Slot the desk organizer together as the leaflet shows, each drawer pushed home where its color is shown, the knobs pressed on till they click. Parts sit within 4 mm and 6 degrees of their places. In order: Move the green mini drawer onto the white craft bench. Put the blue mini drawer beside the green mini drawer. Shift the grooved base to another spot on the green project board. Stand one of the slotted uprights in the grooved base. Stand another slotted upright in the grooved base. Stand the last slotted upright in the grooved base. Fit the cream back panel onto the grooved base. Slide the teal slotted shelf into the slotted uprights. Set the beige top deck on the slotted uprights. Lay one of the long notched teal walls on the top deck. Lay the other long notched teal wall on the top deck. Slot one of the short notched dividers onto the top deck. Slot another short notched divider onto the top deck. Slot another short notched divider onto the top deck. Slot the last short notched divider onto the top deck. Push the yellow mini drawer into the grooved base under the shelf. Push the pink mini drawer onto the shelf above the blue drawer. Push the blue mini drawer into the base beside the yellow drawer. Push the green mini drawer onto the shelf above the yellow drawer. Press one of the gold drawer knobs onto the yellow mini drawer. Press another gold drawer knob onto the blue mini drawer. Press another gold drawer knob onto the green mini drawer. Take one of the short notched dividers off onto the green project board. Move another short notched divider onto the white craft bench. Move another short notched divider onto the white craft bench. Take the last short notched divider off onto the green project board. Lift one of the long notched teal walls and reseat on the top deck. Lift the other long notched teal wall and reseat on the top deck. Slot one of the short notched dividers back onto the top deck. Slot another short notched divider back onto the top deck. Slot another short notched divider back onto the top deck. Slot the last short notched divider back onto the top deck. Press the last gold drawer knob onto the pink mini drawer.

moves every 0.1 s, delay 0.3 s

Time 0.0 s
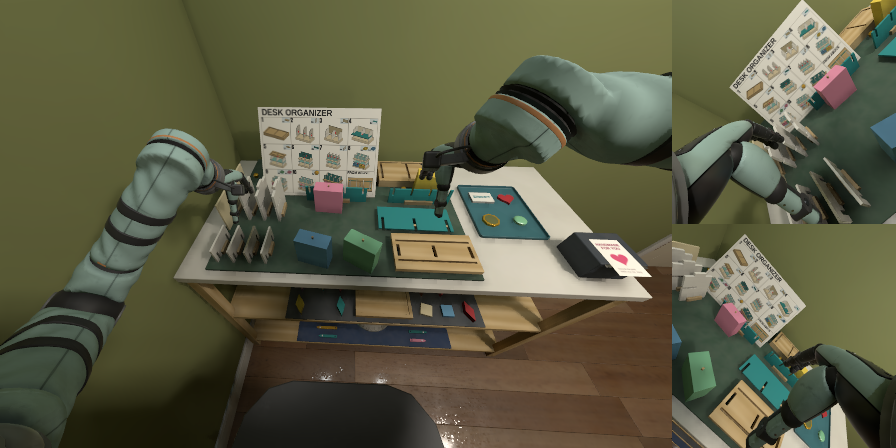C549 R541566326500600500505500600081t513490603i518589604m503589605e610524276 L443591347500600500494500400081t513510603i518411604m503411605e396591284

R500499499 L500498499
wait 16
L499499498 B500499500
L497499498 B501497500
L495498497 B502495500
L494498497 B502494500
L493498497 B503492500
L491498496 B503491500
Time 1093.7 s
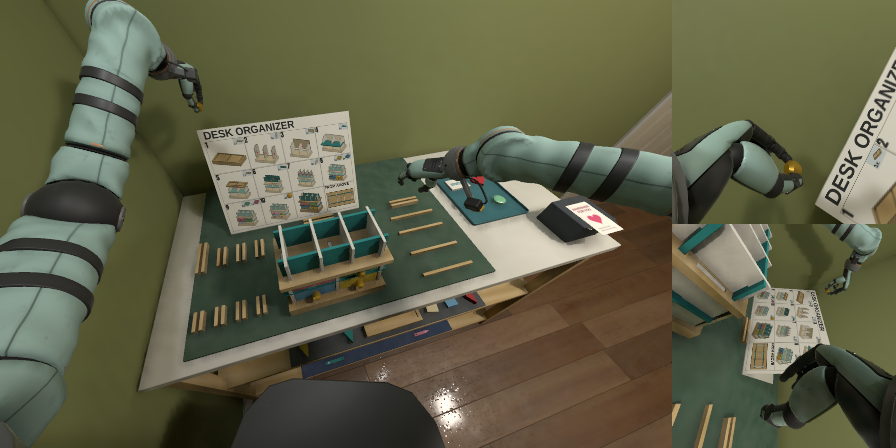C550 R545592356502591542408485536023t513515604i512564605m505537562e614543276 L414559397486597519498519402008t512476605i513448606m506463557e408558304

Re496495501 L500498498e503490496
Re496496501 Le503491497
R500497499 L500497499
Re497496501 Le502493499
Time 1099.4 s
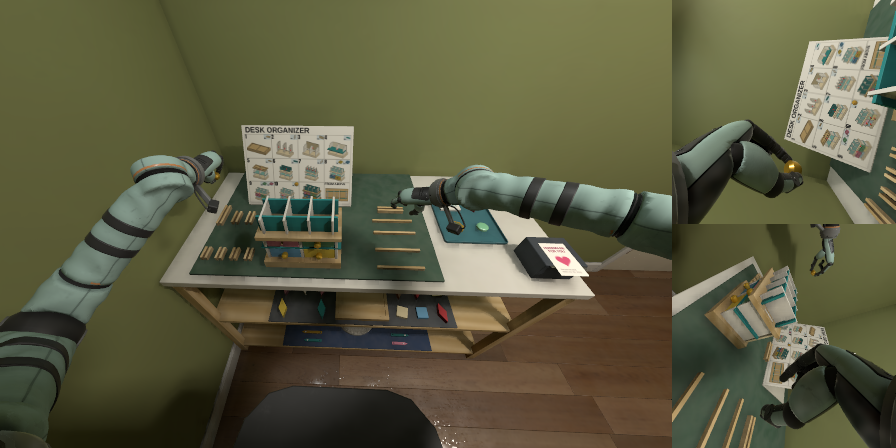C547 R546607363502591542408485536023t513515604i512564605m505537562e611550283 L421584375467578553463541417007t513475604i513448605m506463553e386590276

L509519471510509510500
L509520472510509511500
L510520473510509511500
L513521474511509511500
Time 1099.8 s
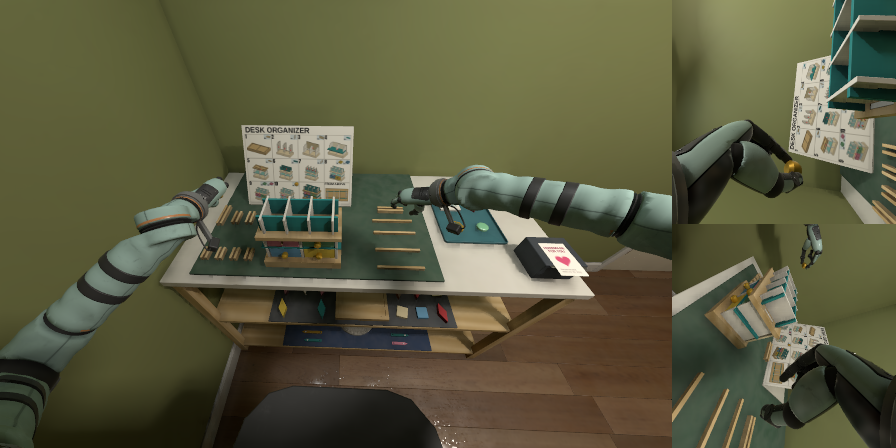C547 R546607363502591542408485536023t513515604i512564605m505537562e611550283 L425592362464563569446546430007t513475604i513448605m506463553e382597262

L514521476511509512500
L515521478511510512500
L516522480512510512500
L515522483512510512500
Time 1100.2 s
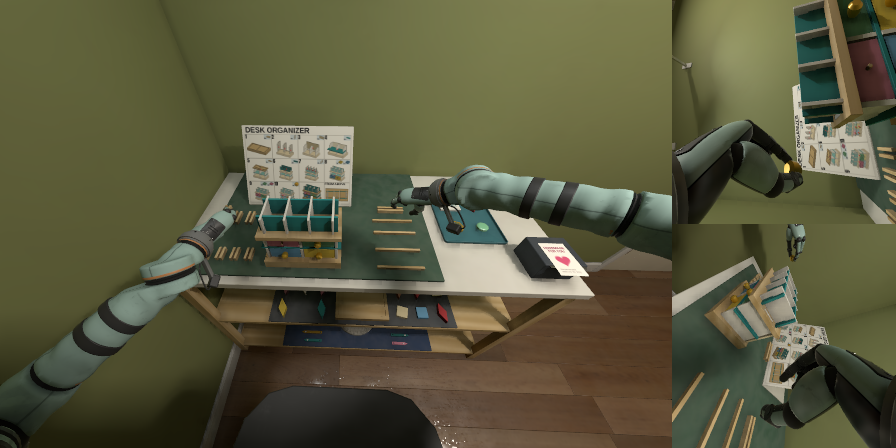C547 R546607363502591542408485536023t513515604i512564605m505537562e611550283 L430601350466545582430546446007t513475604i513448605m506463553e381603246

L515521487511510512500
L515520490511509511500
L516519491510509511500t500491498
L515518493509509511500
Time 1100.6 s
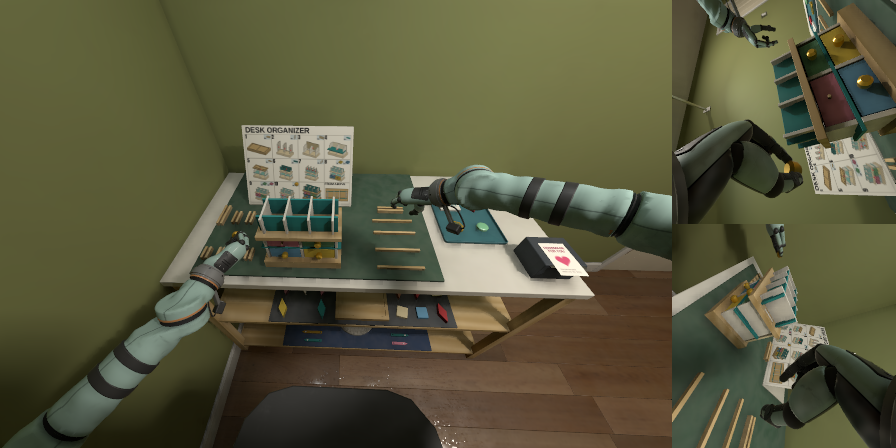C547 R546607363502591542408485536023t513515604i512564605m505537562e611550283 L437610342473524593415540465006t513475604i513448605m506463553e387611232

L514516496509508510500e548520490
L514514498509508509500e538514497
L514511499508508508500e523507503
L511509500508507508500
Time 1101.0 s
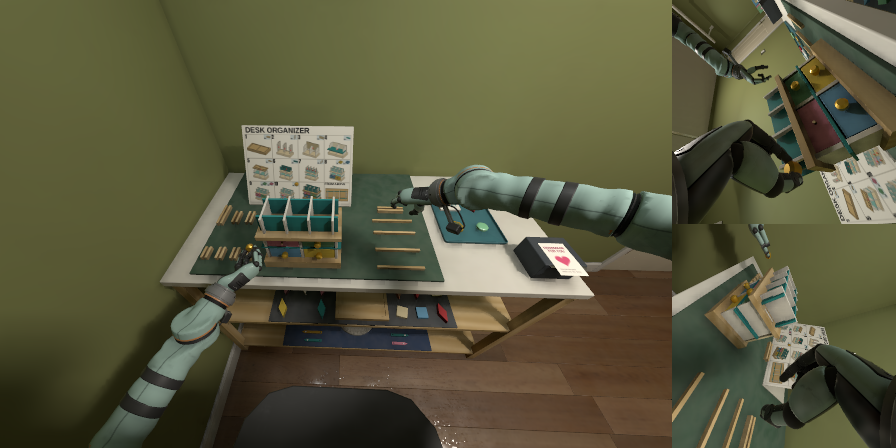C547 R546607363502591542408485537023t513515604i512564605m505537562e611550283 L443619338484505598406528483007t513475605i513449605m506463553e406622222

L509508501507506507500
L509507502506506507500
L508505503506506507500
L507504503505505506500
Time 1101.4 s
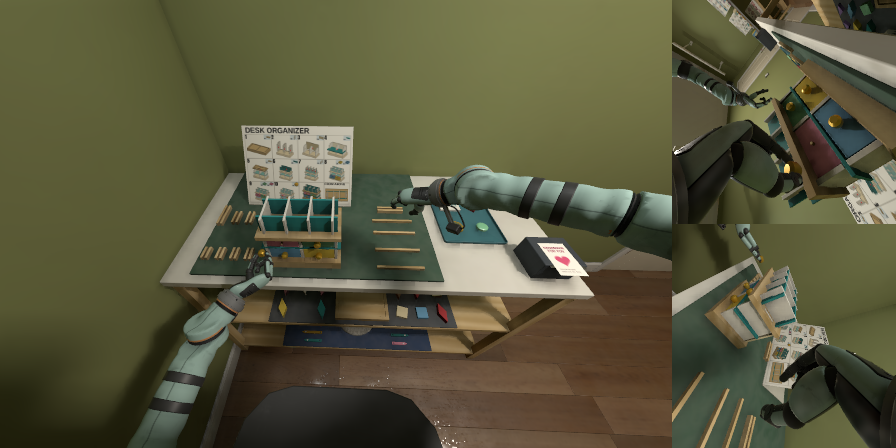C547 R546607363502591542408485537023t513515604i512564605m505537562e611550283 L450624338495490599402517497007t512475605i513449605m506463553e418626222

L507503503505504505500
L506503503505504505500
L505503502504504505500
L506502503503503504500
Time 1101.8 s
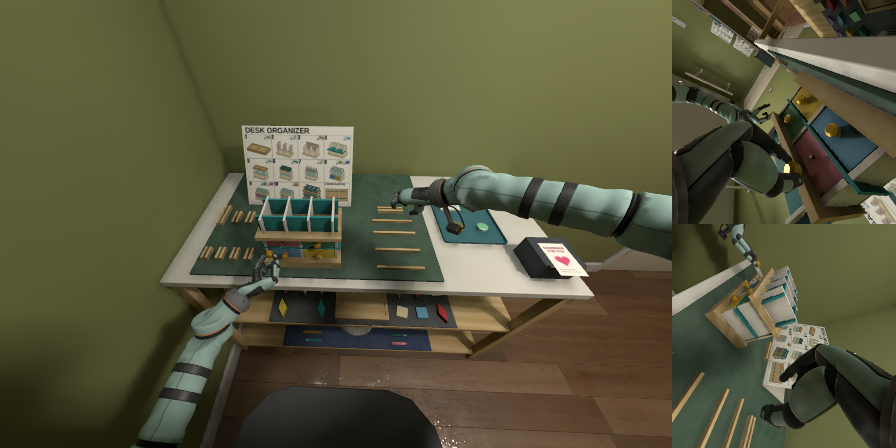C547 R546607363502591542408485537023t513515604i512564605m505537562e611550283 L454627339504481598400507506007t512475605i513449605m506463553e419627226

L506501505502503503500
L506499506
L506499506
L504499503
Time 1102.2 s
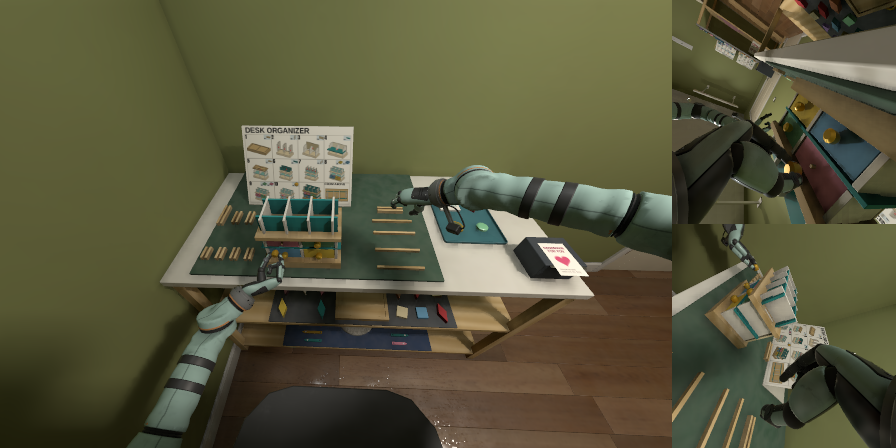C547 R546607363502591542408485536023t513515604i512564605m505537562e611550283 L457629341511475596401500512007t512475605i513449605m506463553e419627230

hold
hold
hold
hold
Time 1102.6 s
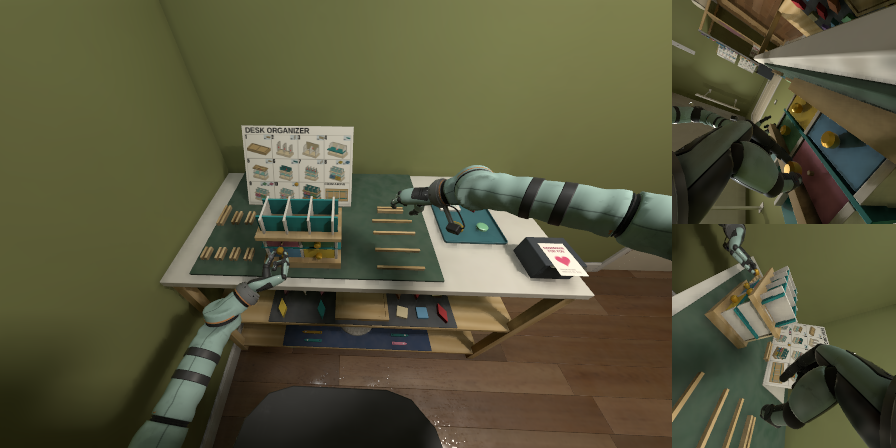C547 R546607363502591542408485537023t513515604i512564605m505537562e611550283 L459629343513475596401498513007t512475605i513449605m506463553e420627233

hold
L500498500
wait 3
L499499500501499500500
L499499501501498500500
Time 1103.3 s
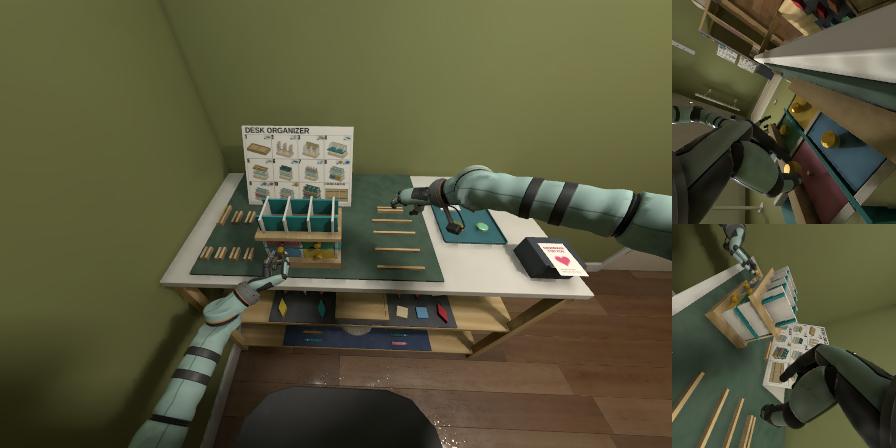C547 R546607363502591542408485536023t513515604i512564605m505537562e611550283 L459629343513475596401498513007t512475605i513449605m506463553e420627233

L500499502500498500500
L500499503500498500500
L500500502501498500500
L499500501
L499499500500499500500
